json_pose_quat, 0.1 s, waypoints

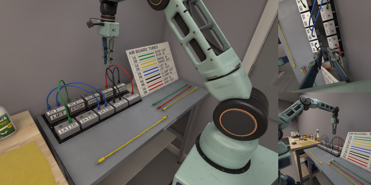R 625 -70 254, 1 9 -100, 100 -10 0, 20. Base. Camera 42 395 518, 53 -67 -52, -77 -64 4
{"arm": {"position": [0.625, -0.070, 0.254], "rotation": [0.030, -0.740, -0.671, -0.035], "gripper": 0.020}, "base": [0.000, 0.000, 0.000]}

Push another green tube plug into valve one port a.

{"arm": {"position": [0.601, -0.092, 0.253], "rotation": [0.080, -0.737, -0.666, -0.082], "gripper": 0.021}, "base": [-0.001, 0.000, 0.000]}
